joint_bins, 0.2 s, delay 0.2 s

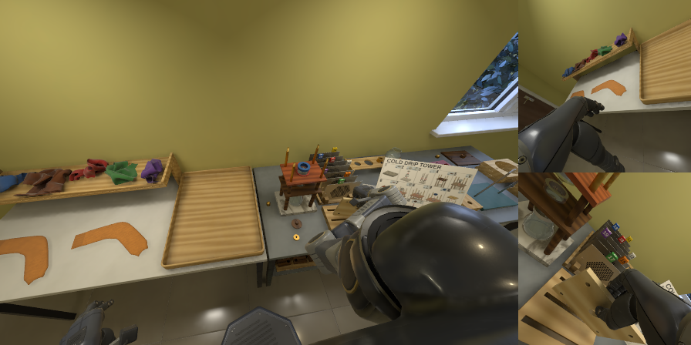R joints 43 29 42 72 11 -67 -69, 320 -654 181, -7 -19 -98, 93 -37 1, 4, tips 16 35 124, 20 55 126, 4 53 126, -12 54 120, -27 51 109. L joints 69 -40 -16 133 21 -62 -48, 298 296 254, 12 4 -99, -95 -28 -13, 96, tips 15 12 123, 21 -106 124, 4 -106 125, -13 -107 122, -28 -104 102. Torso joints 760. Base. Head -26 46. Camera 105 -37 863, 63 -30 -72, -44 -90 0

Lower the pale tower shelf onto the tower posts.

127 128 129 129 128 127 128 0 127 128 128 128 128 128 128 128 128 128 128 128 128 128 128 128 128 128 128 128 128 128 255 128 128 128 128 128 128 128 128 128 128 128 128 128 128 128 128 128 128 128 128 128
